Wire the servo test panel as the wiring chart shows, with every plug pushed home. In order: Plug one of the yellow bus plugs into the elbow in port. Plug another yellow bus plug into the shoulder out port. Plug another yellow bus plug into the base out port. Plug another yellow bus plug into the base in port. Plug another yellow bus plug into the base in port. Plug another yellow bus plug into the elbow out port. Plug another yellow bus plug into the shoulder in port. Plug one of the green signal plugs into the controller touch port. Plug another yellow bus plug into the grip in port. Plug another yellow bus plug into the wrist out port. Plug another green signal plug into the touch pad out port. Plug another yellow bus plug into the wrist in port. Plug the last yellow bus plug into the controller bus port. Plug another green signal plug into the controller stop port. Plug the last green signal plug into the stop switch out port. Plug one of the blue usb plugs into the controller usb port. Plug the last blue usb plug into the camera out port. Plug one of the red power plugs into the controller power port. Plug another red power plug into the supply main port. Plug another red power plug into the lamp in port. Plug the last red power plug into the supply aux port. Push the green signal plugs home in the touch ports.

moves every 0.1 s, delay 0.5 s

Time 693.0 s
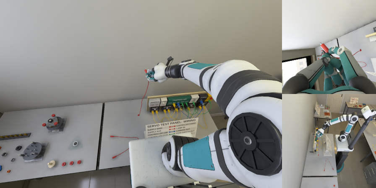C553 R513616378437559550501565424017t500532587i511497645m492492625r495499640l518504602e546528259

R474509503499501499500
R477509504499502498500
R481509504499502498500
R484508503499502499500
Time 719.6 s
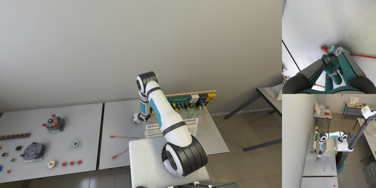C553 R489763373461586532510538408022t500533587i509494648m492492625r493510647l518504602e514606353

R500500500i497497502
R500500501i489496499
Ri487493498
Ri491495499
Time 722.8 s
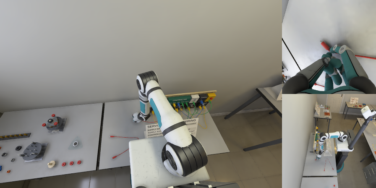C553 R489761374461586532510538408014t500532586i515497647m493491625r500500639l519503602e514605352

hold
Ri506497500r492511505
hold
Rr491512505
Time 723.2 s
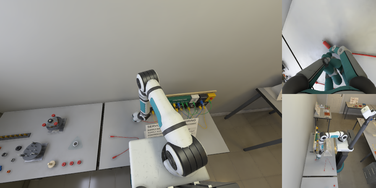C553 R489759374461586532510538408014t500533587i513496647m493491625r500500639l519503602e514603352

Rr492511505
Rr495507503
hold
hold
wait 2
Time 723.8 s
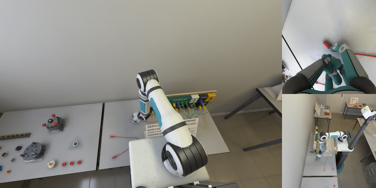C553 R489759374461586532510538408021t500532587i518494647m492492625r493509644l518504602e514603352

R500501502500510500500
R498502504500519500500
R497503504500522499500
R498503504501521499500
R500503502501514500500
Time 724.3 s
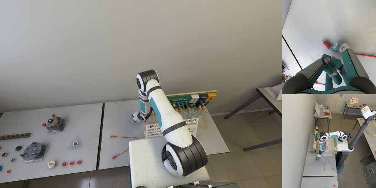C553 R489759374461586532510538408027t500533588i519494647m492492625r488516647l518504602e514603352

R501503500
hold
R501501499
hold
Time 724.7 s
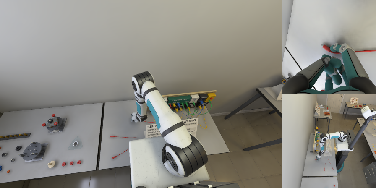C553 R488760376471587541485538409027t500532587i519494647m492492625r488516647l518504602e508604350

hold
Ri502501499
Ri501501499
Ri501500500
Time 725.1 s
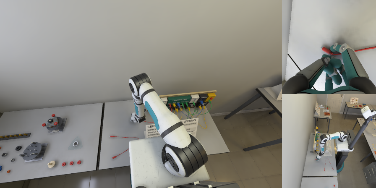C553 R488762376474586543478538410027t500533587i519494647m492492625r488516647l519504602e505606348

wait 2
Ri490503499r504494500
Ri490503500
Ri492503500
Ri497501500
hold
Rr501499500
Ri501500500
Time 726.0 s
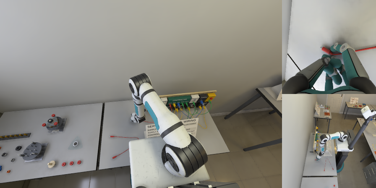C553 R488762376474586543478539410026t500533587i518494647m492492625r489515647l519504602e505606348

hold
hold
R501500500
R501501500
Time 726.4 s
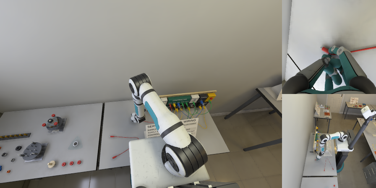C553 R488762376474586543478539410022t500532587i511496647m492492625r492510647l518504602e505606348

hold
hold
hold
hold
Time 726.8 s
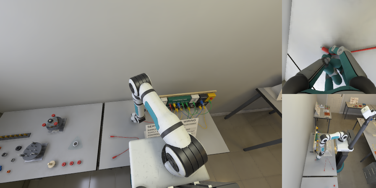C553 R488762376474586543478539410022t500533587i512496647m492492625r493510647l519504602e505606348

hold
Rr510486488
Ri481506487
Rr510487488
Ri481507487r512485485
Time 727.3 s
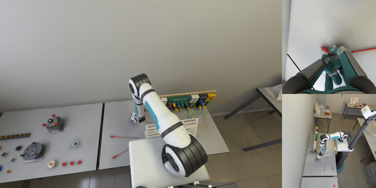C553 R488762376474586543478539410021t500532587i511496646m492492625r493510647l518504602e505606348

Ri485508488r514486484
Ri486509489
Rr515488485
hold
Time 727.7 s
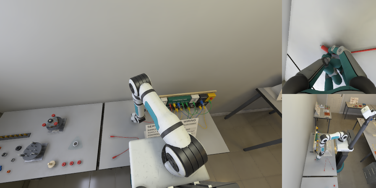C553 R488763376474586543478539410017t500533587i508495645m492492625r496503642l519504602e505606348

hold
R501489499
R502478499
R504466497
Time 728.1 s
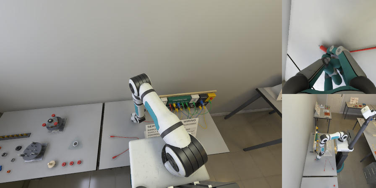C553 R488763376474586543478539410017t500532587i507494645m492492625r495501642l518504602e505606348

R509459494
R517456490500502499500
R525458487500503498500
R532461486499505498500
R537463487498507499500
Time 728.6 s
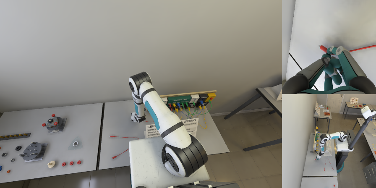C553 R488758376474586544478539410017t500533587i507494645m492492625r495501642l519504602e505602348

R541465488499509499500
R543467490499510499500
R545470492499512499500
R546475494500513499500
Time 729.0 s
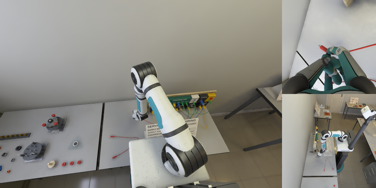C553 R495740373477587544476539411017t500532587i507494645m492492625r495501642l518504602e510584345

R543489499502512499500
R537502505503510499500
R523508512503506499500
R509506516
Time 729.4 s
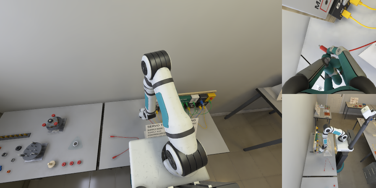C553 R512725368484588545466538414017t500533587i507494645m492492625r495501642l519504602e522568341

R502503510502501500500
R501500502501500500500
hold
hold
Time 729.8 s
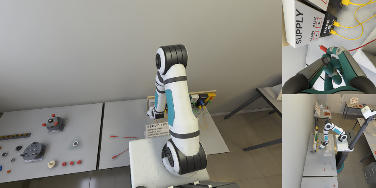C553 R530719368492587549452539422017t500532587i507494645m492492625r495501642l518504602e534563341

hold
hold
hold
hold
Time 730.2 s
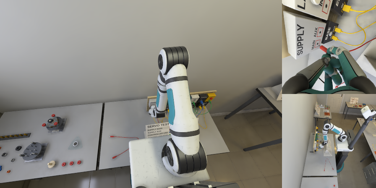C553 R533721372494586551450541424017t500532587i507494645m492492625r495501642l518504602e536566343

hold
hold
R501500499
R501501501
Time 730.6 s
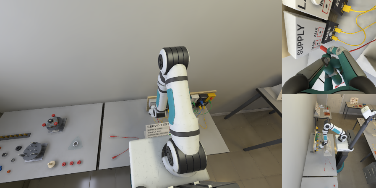C553 R532721372494586551450541424017t500533588i507494645m492492625r495501642l519504602e536565343

R501501503
R501501503
R502501502
R501500502
